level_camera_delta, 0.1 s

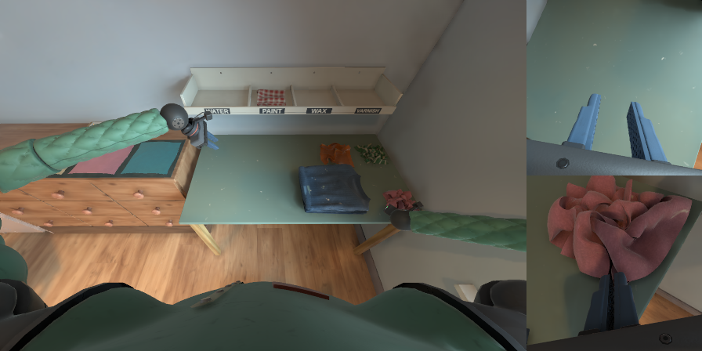R 673 823 397, 51 71 49, 69 0 -72, 3. L -215 529 589, 43 85 31, 17 26 -95, 30. Base. Head 0 52. Camera 1621, 0 79 61, 100 0 0

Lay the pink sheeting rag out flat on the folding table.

R501500500500500500503 L500500500500500500500 B500500500
